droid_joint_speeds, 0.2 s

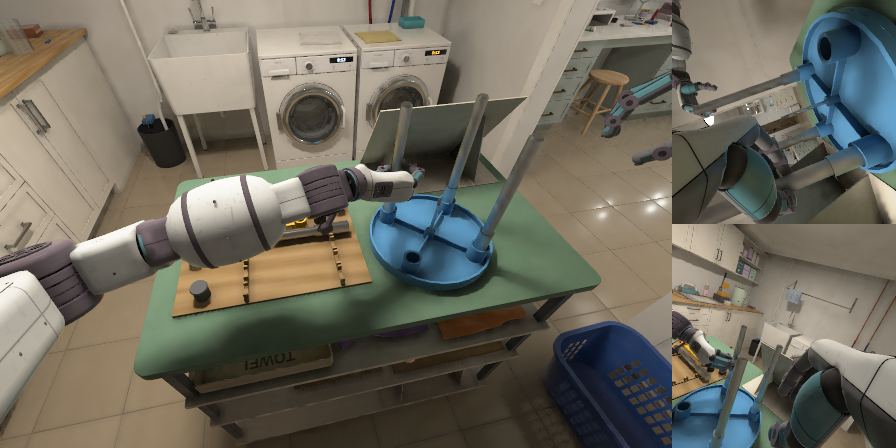R joints 68 75 -28 97 115 -61 -24, 698 -434 352, 11 38 -92, 75 57 33, 41, tips 21 27 153, 30 88 155, 6 89 154. L joints 78 35 -69 107 19 -25 -36, 803 -72 186, 95 -16 -27, 16 99 -1, 19, tips 21 -38 153, 30 -78 154, 6 -77 155. Torso joints 475. Base. Head 6 46. Camera 199 8 618, 69 7 -72, 10 -99 0

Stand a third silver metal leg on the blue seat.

[0.00, 0.00, 0.00, 0.00, 0.00, 0.00, 0.00, 0.66, 0.000, 0.000, 0.000, 0.000, 0.000, 0.000, 0.000, 0.000, 0.000, -0.06, 0.05, 0.04, 0.13, -0.05, -0.07, 0.03, 0.83, -0.002, 0.015, 0.003, 0.000, -0.010, 0.003, 0.000, -0.008, 0.003, 0.000, 0.000, 0.000, 0.00, 0.00, 0.00]
